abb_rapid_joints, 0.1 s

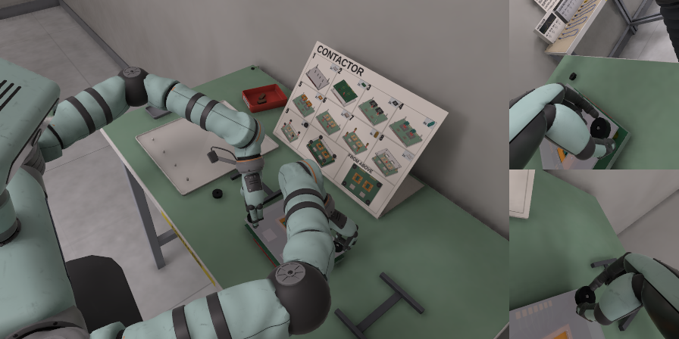R joints 103 40 -92 79 104 -110 152, 624 -150 919, 0 0 -100, 59 -81 0, 12, tips 12 22 104, 12 56 105, 5 38 52. L joints 95 46 -81 87 140 -66 -35, 502 15 917, -1 0 -100, 22 97 0, 22, tips 13 -15 104, 13 -63 105, 5 -36 62. Torso joints 199. Base. Camera 211 -488 1647, 36 61 -70, 86 -51 0
T_ROB_R: MoveAbsJ [103.3,39.8,-92.4,78.8,103.7,-110.3,152.3], vmax, fine, tool0;
T_ROB_R: g_MoveTo 11.6;
T_ROB_R: Set_thumb [12.0,22.4,104.2];
T_ROB_R: Set_index [12.4,55.7,105.2];
T_ROB_R: Set_middle [5.2,37.6,52.5];
T_ROB_L: MoveAbsJ [94.5,45.9,-80.8,87.5,140.1,-65.7,-35.0], vmax, fine, tool0;
T_ROB_L: g_MoveTo 22.3;
T_ROB_L: Set_thumb [13.0,-14.9,104.1];
T_ROB_L: Set_index [13.2,-63.5,105.4];
T_ROB_L: Set_middle [5.4,-36.2,61.8];
Set_torso [198.9];
Set_base [0.0,0.0,0.0];

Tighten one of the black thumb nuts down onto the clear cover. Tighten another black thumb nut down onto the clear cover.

T_ROB_R: MoveAbsJ [103.2,39.6,-92.5,78.4,103.8,-110.3,152.5], vmax, fine, tool0;
T_ROB_R: g_MoveTo 0.0;
T_ROB_R: Set_thumb [21.7,41.5,98.2];
T_ROB_R: Set_index [14.8,38.4,99.3];
T_ROB_R: Set_middle [5.2,37.1,53.2];
T_ROB_L: MoveAbsJ [99.2,50.6,-88.7,97.4,124.3,-47.1,-13.8], vmax, fine, tool0;
T_ROB_L: g_MoveTo 22.8;
T_ROB_L: Set_thumb [13.0,-15.0,104.1];
T_ROB_L: Set_index [13.1,-64.1,105.5];
T_ROB_L: Set_middle [5.4,-36.3,62.0];
Set_torso [199.9];
Set_base [0.1,-0.1,0.0];
